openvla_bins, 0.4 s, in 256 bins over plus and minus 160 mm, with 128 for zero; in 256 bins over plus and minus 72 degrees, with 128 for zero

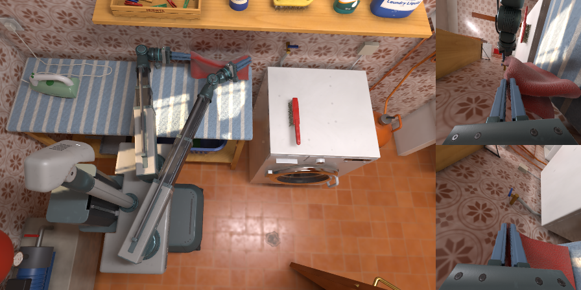R 163 -444 1428, 80 -54 27, 16 62 77, 7. L -153 -462 1427, 100 6 7, -9 56 83, 8. Camera 1400, 2 -33 -95

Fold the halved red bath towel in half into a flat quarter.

128 144 131 125 125 132 17 128 144 131 129 123 129 19
